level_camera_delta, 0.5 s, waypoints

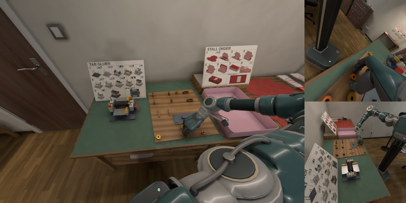R 228 593 289, -1 100 0, -89 -1 -46, 29, tips 15 25 124, 23 69 125, 6 69 125, -10 40 66, -21 39 60. Base. Head -30 47. Camera 619, 0 73 68, 100 0 0

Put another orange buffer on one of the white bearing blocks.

R500501500500500500485t500508500i500494500m500492500r500500500l500499500
